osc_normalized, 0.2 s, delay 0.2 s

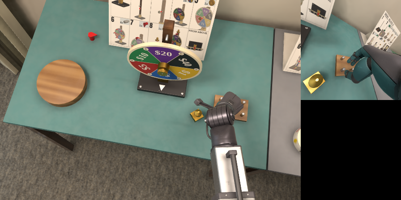R 717 -111 78, 0 0 -100, 69 -73 0, 24, tips 15 28 122, 24 67 123, 6 67 123, -9 31 78, -19 32 71. Base. Camera 422 194 1131, 32 -3 -95, -11 -99 0

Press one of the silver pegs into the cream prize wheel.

[0.002, 0.002, -0.136, 0.000, 0.000, 0.000, 0.64, -0.001, 0.026, 0.000, 0.000, -0.026, 0.000, -0.002, -0.036, 0.001, 0.000, 0.000, 0.000, 0.000, 0.000, 0.000, 0.000, 0.000, 0.000]
